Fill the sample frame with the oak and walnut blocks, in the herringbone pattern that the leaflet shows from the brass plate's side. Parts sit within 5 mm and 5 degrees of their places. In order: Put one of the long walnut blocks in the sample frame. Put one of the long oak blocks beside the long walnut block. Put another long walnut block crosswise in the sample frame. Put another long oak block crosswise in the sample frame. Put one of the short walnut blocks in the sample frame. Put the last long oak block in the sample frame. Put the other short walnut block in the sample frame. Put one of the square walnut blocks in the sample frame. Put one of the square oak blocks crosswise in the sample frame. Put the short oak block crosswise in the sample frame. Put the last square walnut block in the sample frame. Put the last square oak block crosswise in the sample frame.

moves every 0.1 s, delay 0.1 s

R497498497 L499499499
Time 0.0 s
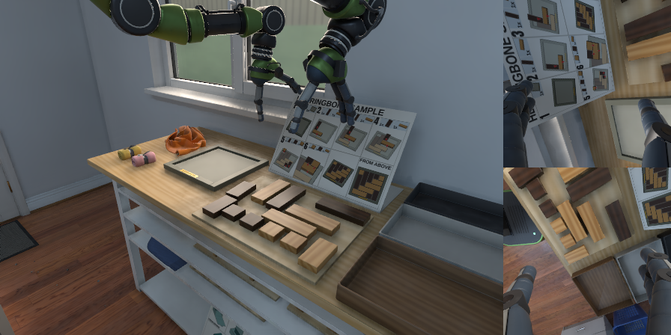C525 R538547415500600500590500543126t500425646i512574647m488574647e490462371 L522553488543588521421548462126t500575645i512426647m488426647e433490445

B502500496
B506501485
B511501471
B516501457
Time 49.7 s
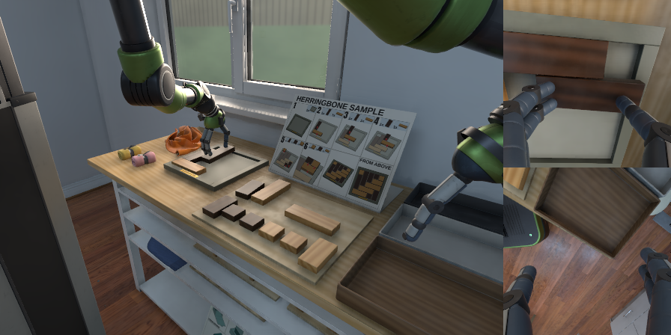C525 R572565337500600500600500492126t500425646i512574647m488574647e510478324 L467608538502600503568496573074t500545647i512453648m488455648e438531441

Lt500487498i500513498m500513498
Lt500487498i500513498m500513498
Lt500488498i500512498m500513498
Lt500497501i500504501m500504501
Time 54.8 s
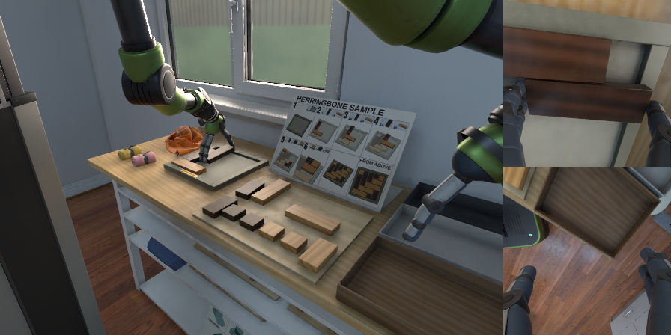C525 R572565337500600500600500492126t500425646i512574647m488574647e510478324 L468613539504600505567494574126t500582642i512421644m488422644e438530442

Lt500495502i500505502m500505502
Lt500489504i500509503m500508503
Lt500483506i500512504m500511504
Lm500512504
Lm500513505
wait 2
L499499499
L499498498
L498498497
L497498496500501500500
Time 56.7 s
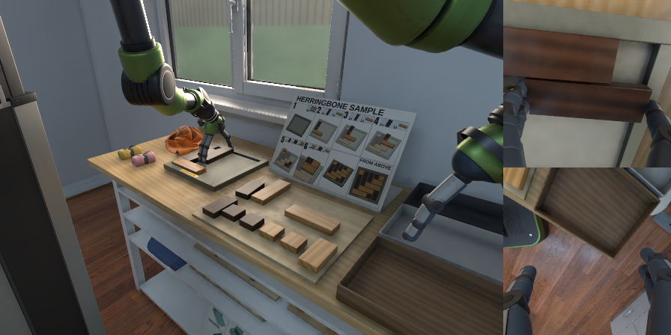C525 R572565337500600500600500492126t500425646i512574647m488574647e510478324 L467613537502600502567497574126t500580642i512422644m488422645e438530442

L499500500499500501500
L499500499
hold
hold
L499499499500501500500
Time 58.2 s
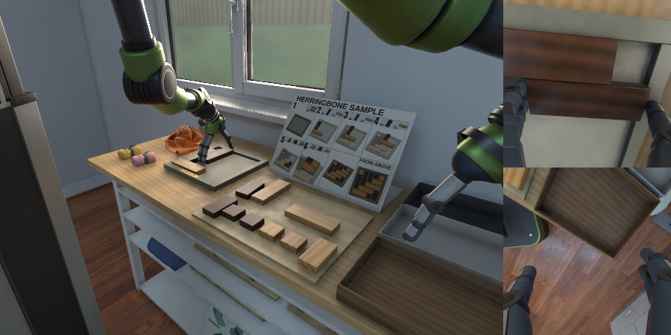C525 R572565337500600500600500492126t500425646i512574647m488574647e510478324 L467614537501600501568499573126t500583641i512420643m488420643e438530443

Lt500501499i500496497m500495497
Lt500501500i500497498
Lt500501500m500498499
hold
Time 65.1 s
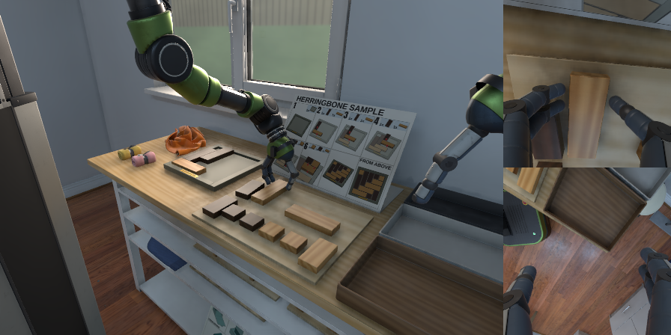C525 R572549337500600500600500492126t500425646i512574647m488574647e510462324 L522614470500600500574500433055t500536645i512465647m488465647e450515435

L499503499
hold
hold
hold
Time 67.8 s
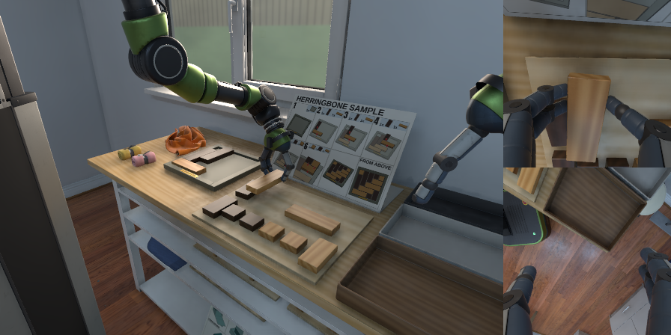C525 R572549337500600500600500492126t500425646i512574647m488574647e510462324 L519606472501600500567500426042t500529645i512471646m488471646e447516433

L470498518500524501500
L470499517500525501500
L470499516500526500500
L471498515500526500500
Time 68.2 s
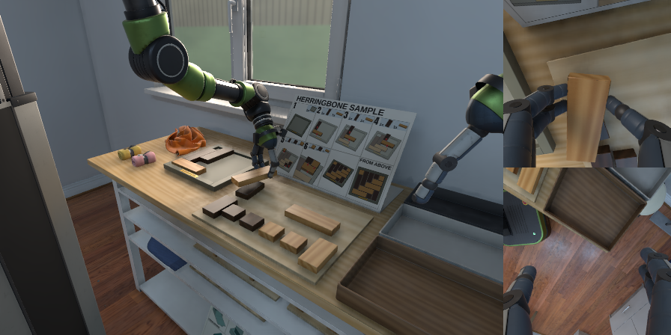C525 R572549337500600500600500492126t500425646i512574647m488574647e510462324 L509605478500600500544500410042t500529645i512471646m488471646e447515436

L472498515500526500500
L473498515500525501500
L473498514500525501500
L473498514500526501500
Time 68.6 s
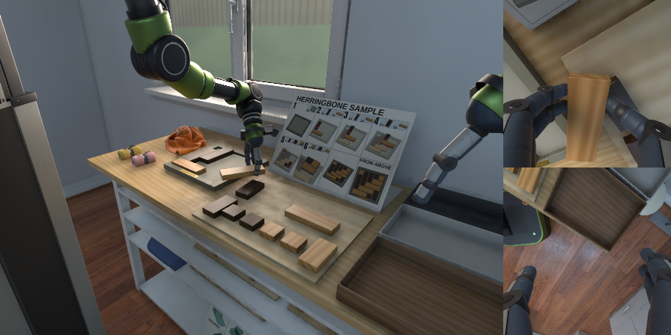C525 R572549337500600500600500492126t500425646i512574647m488574647e510462324 L500605483501600501517500401042t500529645i512471646m488471646e448515439

L473498515500526501500
L473498515500526501500
L473499515500526501500
L472499515500526501500
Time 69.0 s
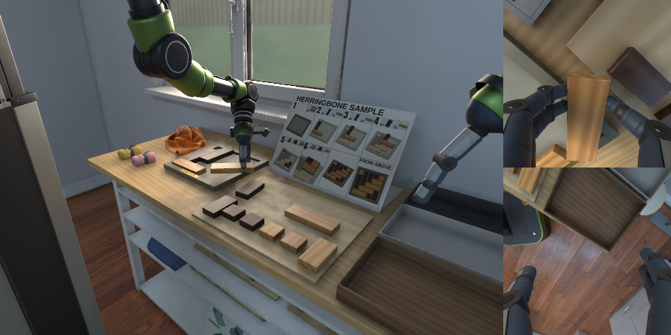C525 R572549337500600500600500492126t500425646i512574647m488574647e510462324 L492605488501600500488501401042t500529645i512471646m488471646e448514442

L472499516501526500500
L471498517501525500500
L470498517501525501500
L469498517500525501500
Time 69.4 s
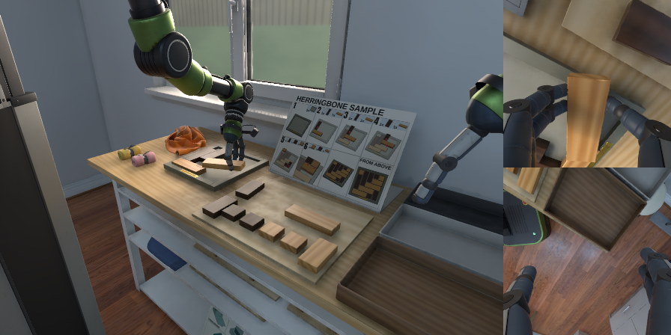C525 R572549337500600500600500492126t500425646i512574647m488574647e510462324 L483605494501600501461501408042t500529645i512471646m488471646e447514443

L469499517500523501500
L470499517500521501500
L471500516501517501500
L473500514501513500500
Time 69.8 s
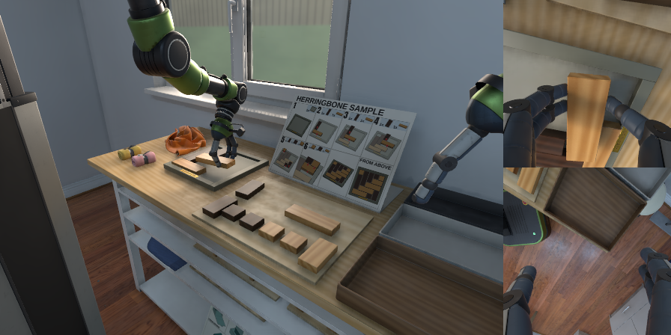C525 R572549337500600500600500492126t500425646i512574647m488574647e510462324 L474605500501600500439501421042t500529645i512471646m488471646e446513445

L477504511
L483507508500504500500
L489508505
L494506502
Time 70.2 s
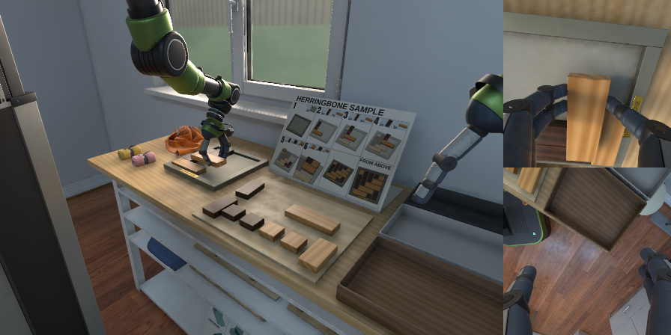C525 R572549337500600500600500492126t500425646i512574647m488574647e510462324 L467607504501600500432501426042t500529645i512471646m488471646e446513446

L497504501
L499501500
hold
hold
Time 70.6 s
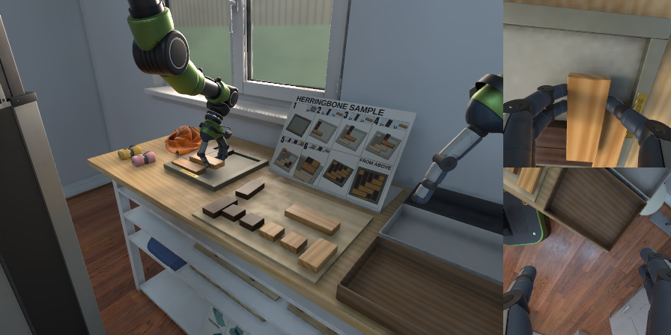C525 R572549337500600500600500492126t500425646i512574647m488574647e510462324 L466608504501600500432501427042t500529645i512471646m488471646e446513447

L500499499502500501500
L500500499503500502500
L500501499
L499502499
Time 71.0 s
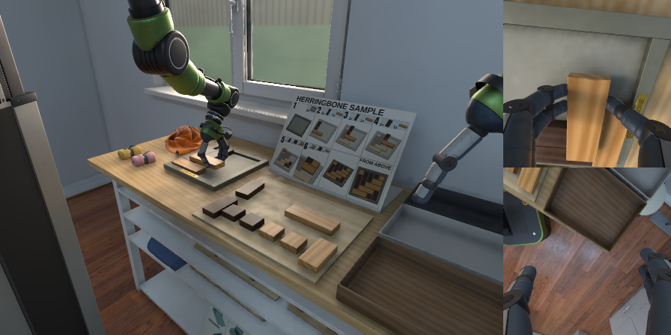C525 R572549337500600500600500492126t500425646i512574647m488574647e510462324 L467609504500600502432501427042t500529645i512471646m488471646e446513447

L499503499
L499504499
L499504499
L499505500
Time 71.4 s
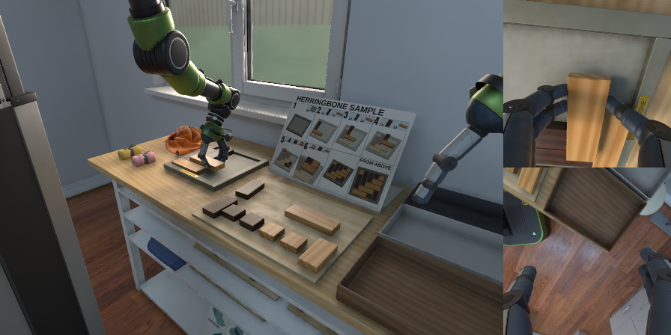C525 R572549337500600500600500492126t500425646i512574647m488574647e510462324 L467610504499600503432501427042t500529645i512471646m488471646e446513447

L499506499
L500507499
L500506499
L499505499
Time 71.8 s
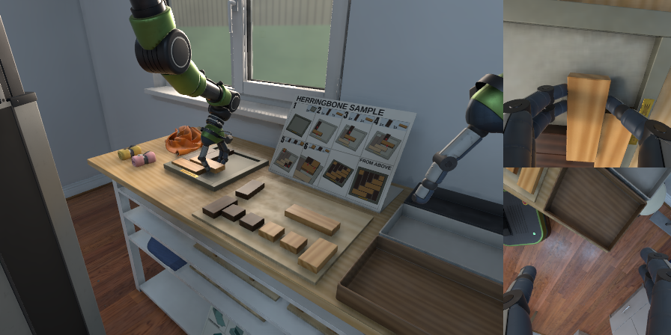C525 R572549337500600500600500492126t500425646i512574647m488574647e510462324 L467612504499600503432501426042t500529645i512471646m488471646e447512448

hold
hold
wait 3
L499499500
L499500500
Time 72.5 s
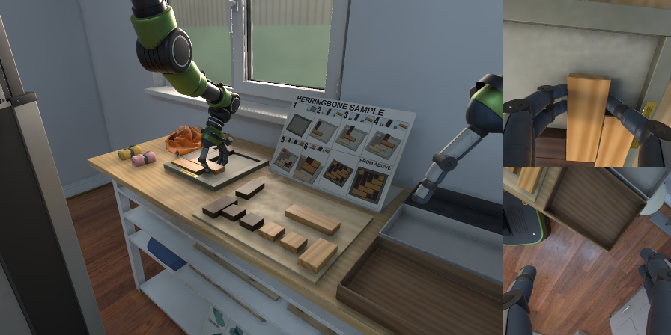C525 R572549337500600500600500492126t500425646i512574647m488574647e510462324 L467614504499600503432501427042t500529645i512471646m488471646e447512450

hold
hold
hold
Lt500483495i500515496m500515496
Lt500494499i500505499m500505499
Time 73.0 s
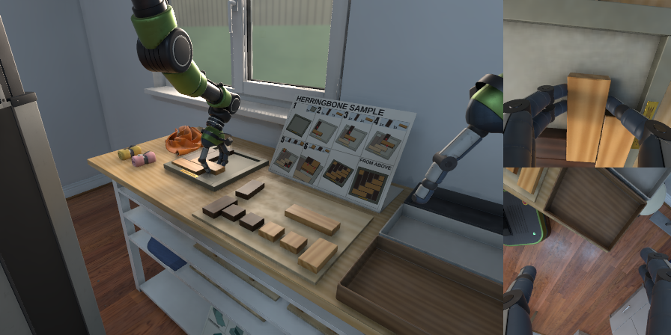C525 R572549337500600500600500492126t500425646i512574647m488574647e510462324 L467614504499600503432502427042t500530645i512471646m488471646e448512450

Lt500501500i500499500m500499500
L499499499t500502500i500498500m500498500
Lt500503500i500497500m500497500
Lt500504500i500496500m500496500
Lt500506500i500495500m500494500
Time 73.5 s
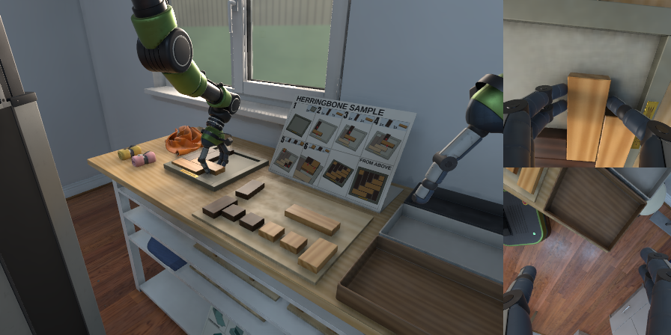C525 R572549337500600500600500492126t500425646i512574647m488574647e510462324 L467614504499600503432502427048t500533645i512468646m488468647e448512450

Lt500504500
Li500497500m500497500
hold
Lt500501501
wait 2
L499497499t500508500i500491500m500492500
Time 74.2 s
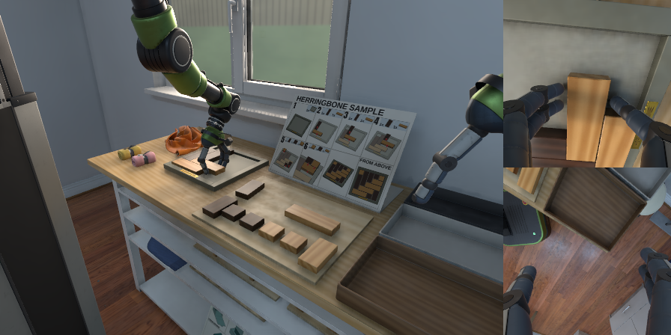C525 R572549337500600500600500492126t500425646i512574647m488574647e510462324 L467614504499600503432501427058t500538646i512463646m488463647e448512450

L499494499t500516500i500483500m500483500
L499488499t500522500i500478500m500477500
L500483498500499500500m500483500
L504479493
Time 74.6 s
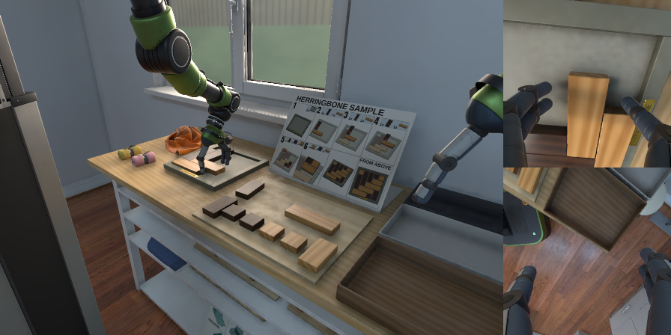C525 R572549337500600500600500492126t500425646i512574647m488574647e510462324 L467612504499600503432501426095t500556646i512445647m488444647e447512449

L510479486499498500500
L519483476499498500500
L526490468500497500500i500499500
L533494459500496498500
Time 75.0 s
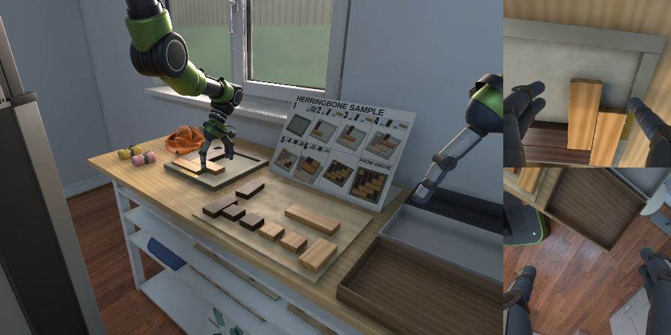C525 R572549337500600500600500492126t500425646i512574647m488574647e510462324 L472606498499600502434501425105t500562646i512440647m488439647e445514442

L536495454501495497500
L539495451502495496500
L539495450502495496500
L538496452500496497500
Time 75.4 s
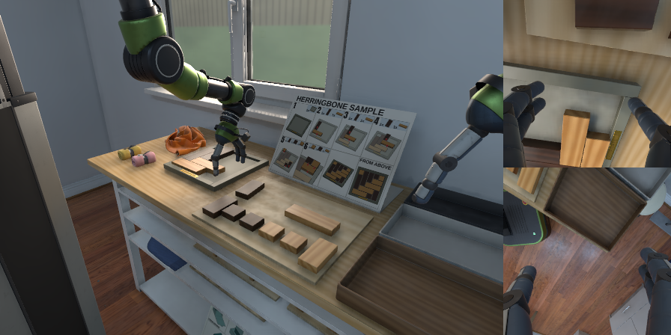C525 R572549337500600500600500492126t500425646i512574647m488574647e510462324 L482605486501600504438504422105t500562646i512439647m488439647e444516435

L536497456499496498500
L532499462498497500500
L528501467497497500500
L521505475497498501500
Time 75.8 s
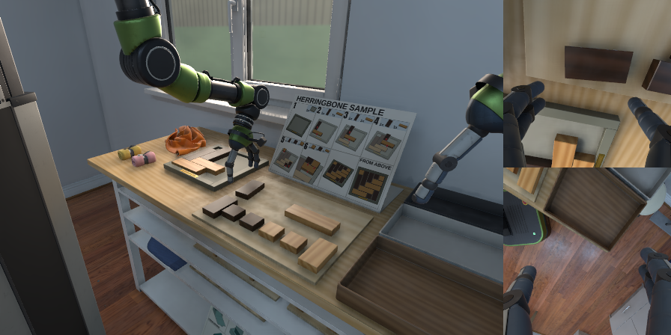C525 R572549337500600500600500492126t500425646i512574647m488574647e510462324 L494604472502600504441504419105t500562646i512439647m488439647e443516430

L515509482497499501500
L508510490
L503509495
hold
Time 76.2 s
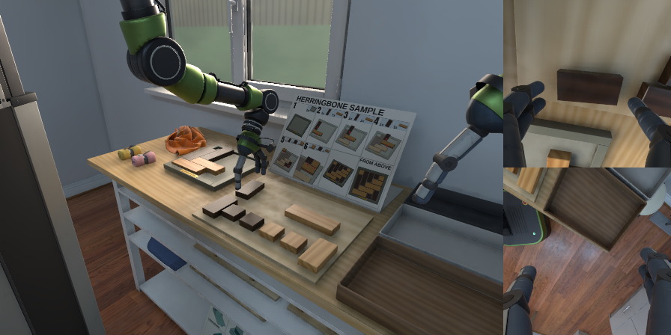C525 R573549337500600500600500492126t500425646i512574647m488574647e510462324 L499607467500600501442501419105t500562646i512439647m488439647e447516431

hold
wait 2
L500500499t500501500
L500502499t500495501i500504501m500503501
L500504499t500499500i500501500m500501500
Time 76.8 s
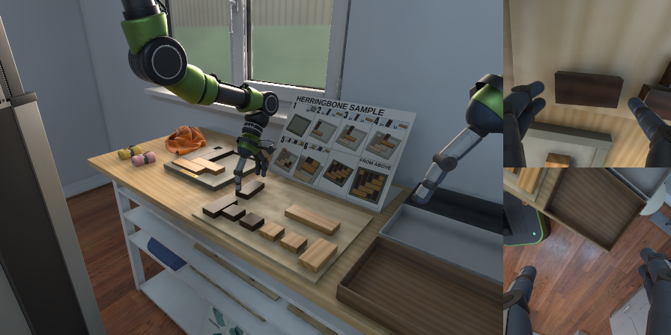C525 R572549337500600500600500492126t500425646i512574647m488574647e510462324 L499608467500600501442501419106t500562646i512439647m488439647e447516432

L499506499t500494501i500506501m500505501
L499508499t500486501i500511501m500511501
L499509499t500499500i500501500m500501500
L499509499t500506499i500495499m500496499
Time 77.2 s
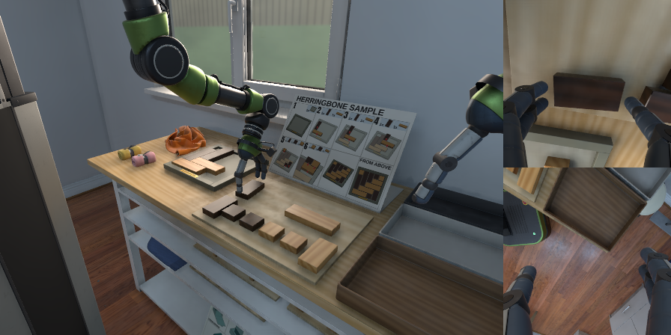C525 R572549337500600500600500492126t500425646i512574647m488574647e510462324 L499610467500600501442501419088t500552647i512447648m488447648e448515433

L499508499t500510498
L499506499
L499504499t500502499
L499502499
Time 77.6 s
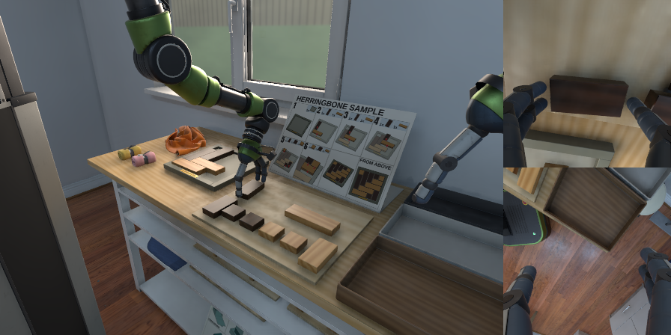C525 R572549337500600500600500492126t500425646i512574647m488574647e510462324 L499613466500600501442501419102t500561646i512441647m488441647e449515433

hold
hold
hold
Lt500494500i500505500m500504500
hold
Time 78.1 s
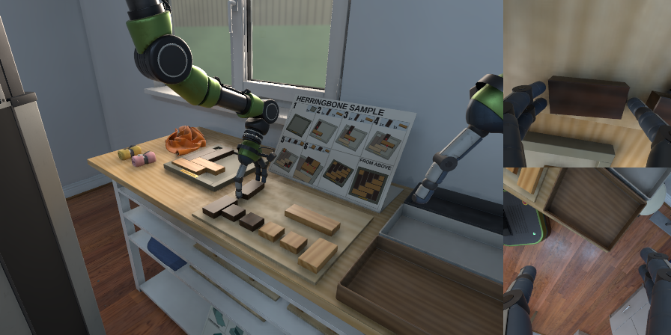C525 R572549337500600500600500492126t500425646i512574647m488574647e510462324 L499614466500600501442501419101t500560645i512442647m488442647e450515434

Lt500494500i500505500m500504500
Lt500494500i500505500m500504500
Lt500499500i500501500m500504500
Lt500498501i500501500m500501500
Lt500492501i500505501m500504501
Lt500486501i500509501m500507501
Lt500484500i500512501m500511501
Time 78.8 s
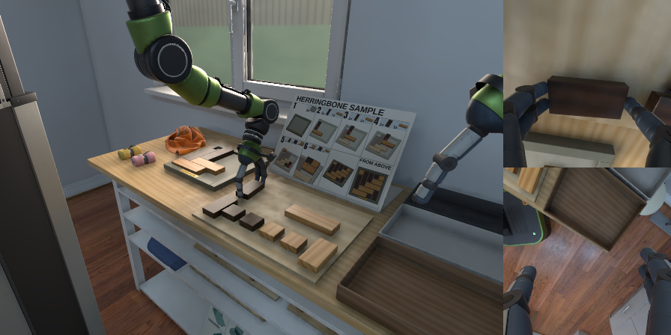C525 R572549337500600500600500492126t500425646i512574647m488574647e510462324 L499614466500600501442501419092t500554646i512445647m488445647e450515434

hold
Li500513501
Lm500512500
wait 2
L499497500
L499495500
L499493500
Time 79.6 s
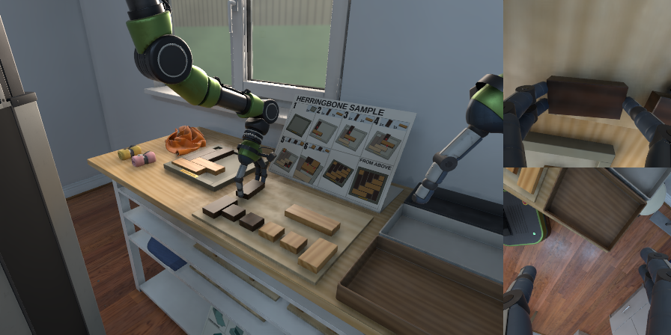C525 R572549337500600500600500492126t500425646i512574647m488574647e510462324 L499613466501600501442501419090t500553645i512446647m488445647e450515434

L499491499
L499491499
L499492499
hold
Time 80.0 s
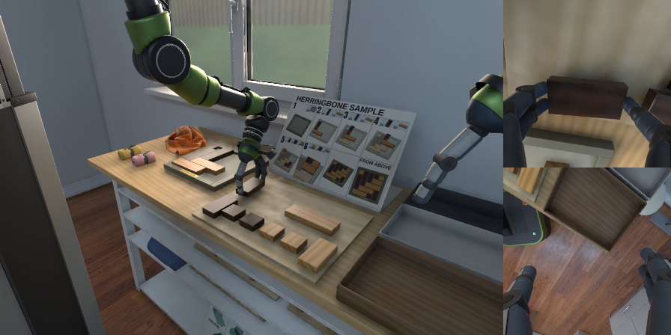C525 R572549337500600500600500492126t500425646i512574647m488574647e510462324 L499611467501600501442501419090t500553645i512446647m488445647e449515433

hold
L499498499
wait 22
L499496500
L499493500
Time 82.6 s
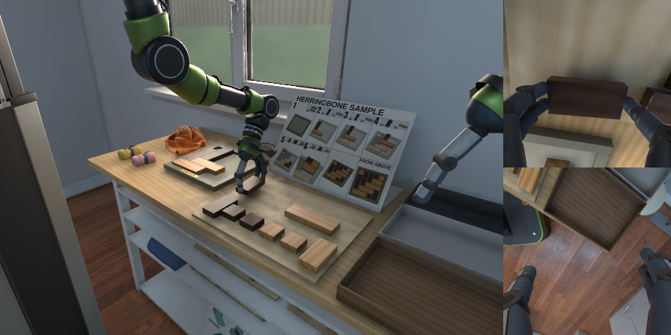C525 R572549337500600500600500492126t500425646i512574647m488574647e510462324 L499610467500600501442501419090t500553645i512446647m488445647e448515432

L498488501
L497485504500501500500
L495485512
L493487521
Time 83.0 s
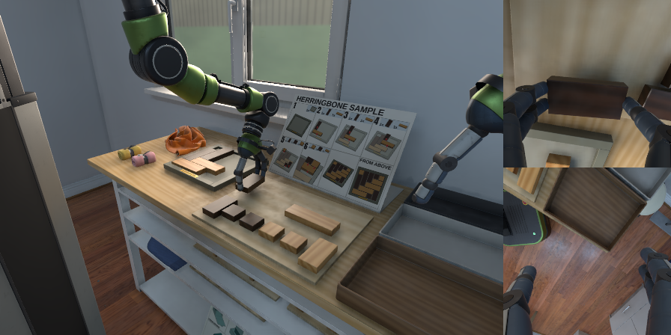C525 R572549337500600500600500492126t500425646i512574647m488574647e510462324 L499608467500600501442501419090t500553645i512446647m488445647e447516432

L490490531500501499500
L487492539500502499500
L484493547
L482492553500503500500
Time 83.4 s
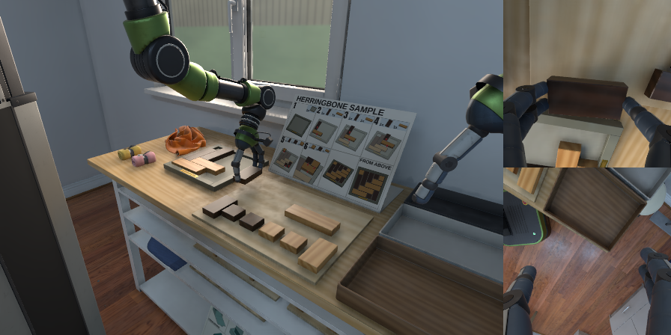C525 R572549337500600500600500492126t500425646i512574647m488574647e510462324 L496604476501600501441501420090t500553645i512446647m488445647e448515435

L481490557501503500500
L481489559501503500500
L481487559501503500500
L482485558501503500500
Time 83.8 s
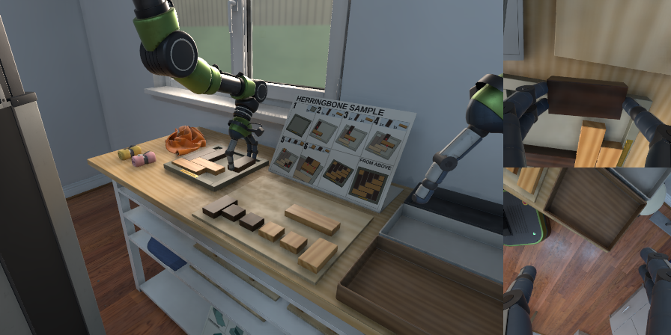C525 R572549337500600500600500492126t500425646i512574647m488574647e510462324 L491602493502600500438502422090t500553645i512446647m488446647e452513444

L482481557501503500500
L482478555501503500500
L482477551501503500500
L483478546
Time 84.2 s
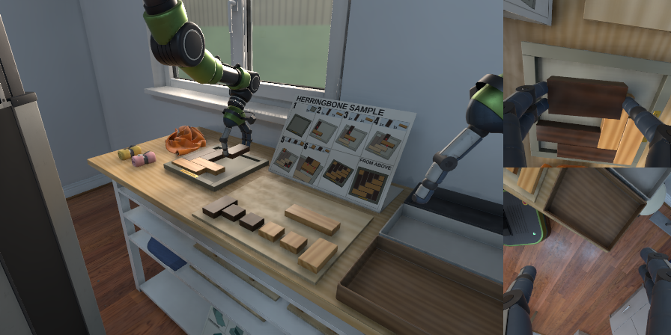C525 R572549337500600500600500492126t500425646i512574647m488574647e510462324 L486597512502600501436502424090t500553645i512446647m488446647e455508456

L485480540500502500500
L487482534500502500500
L490485528
L492487523501501500500
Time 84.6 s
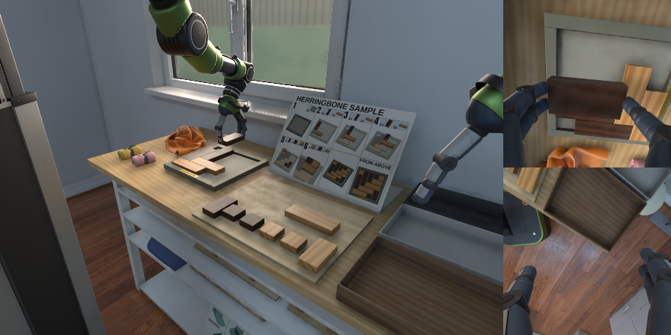C525 R572549337500600500600500492126t500425646i512574647m488574647e510462324 L481591526503600501434502425090t500553645i512446647m488446647e456503466

L494490517
L495493511
hold
L498497502
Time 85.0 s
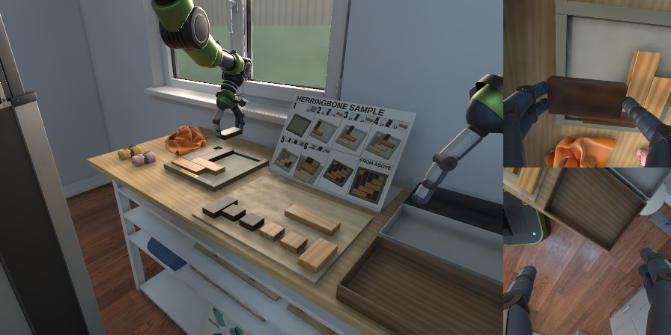C525 R572549337500600500600500492126t500425646i512574647m488574647e510462324 L480588532503600501433503426090t500553645i512446647m488446647e457499472

hold
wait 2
R497500499e500502500 L499501499
R497506499e500508500 L499507499e501506502
R496515499e500516500 L499516499e501515502
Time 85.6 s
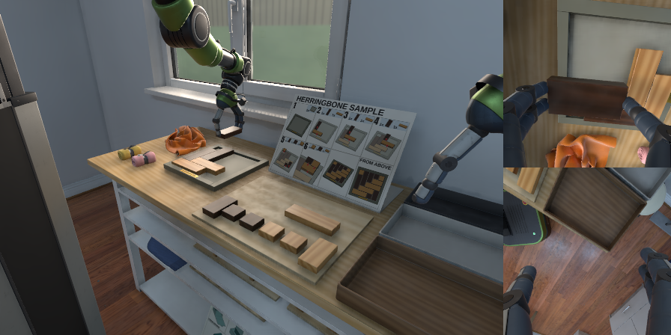C525 R573549337500600500600500492126t500425646i512574647m488574647e510463324 L479588533503600501433503426090t500553645i512446647m488446647e457499472

R496525498e502519501 L499525499e502521503
R497532498e503522501 L499532499e502524504
R498534499e502525500 L499534499e502526505
R498532499e501528500 L499532499e502528503
